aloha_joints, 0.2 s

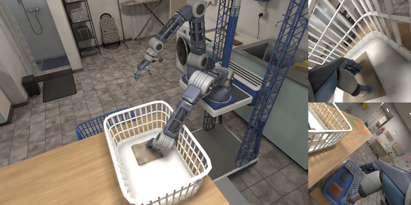R joints -21 3 -19 125 -3 16 6, 636 -104 1176, 0 0 -100, 100 0 0, 81, tips 13 -10 103, 18 89 104, 3 90 105, -11 90 102. L joints 31 62 11 76 33 55 -123, 741 271 915, 0 0 -100, -25 97 0, 48, tips 13 -9 105, 18 -70 105, 3 -70 105, -10 -70 102. Torso joints 630. Camera 980 925 1825, -28 -73 -63, -91 41 -6
[0.542, 1.074, 0.189, 1.327, 0.579, 0.966, -2.141, 0.60, 0.013, -0.009, 0.105, 0.018, -0.070, 0.105, 0.003, -0.070, 0.105, -0.010, -0.070, 0.102, -0.375, 0.045, -0.328, 2.179, -0.061, 0.276, 0.105, 1.00, 0.013, -0.010, 0.103, 0.018, 0.089, 0.104, 0.003, 0.090, 0.105, -0.011, 0.090, 0.102, 0.630]

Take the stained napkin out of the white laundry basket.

[0.547, 1.097, 0.195, 1.319, 0.580, 0.951, -2.155, 0.60, 0.013, -0.009, 0.105, 0.018, -0.069, 0.106, 0.003, -0.070, 0.105, -0.010, -0.070, 0.102, -0.375, 0.045, -0.328, 2.179, -0.061, 0.276, 0.105, 1.00, 0.013, -0.010, 0.103, 0.018, 0.089, 0.104, 0.003, 0.090, 0.105, -0.011, 0.090, 0.102, 0.630]
